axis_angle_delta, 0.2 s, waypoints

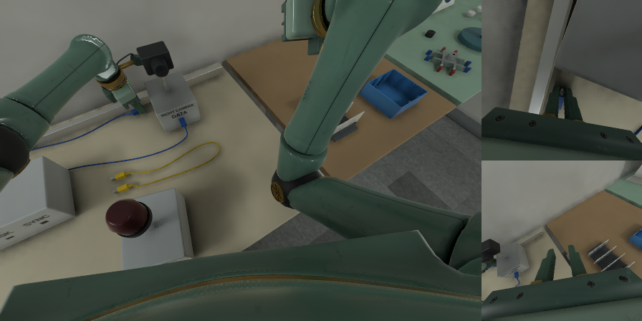R 511 -162 305, 78 0 -62, 0 -100 0, 26. L 648 266 17, 13 -9 -99, -88 -48 -7, 11. Base. Camera 147 -8 513, 47 -6 -88, -12 -99 0

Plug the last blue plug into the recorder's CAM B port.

right position: 0.0 0.0 0.0
left position: 0.0 0.1 0.3; rotation: 0.45 0.14 0.88 0.1; gripper: 0.0
base: 0.0 0.0 0.0
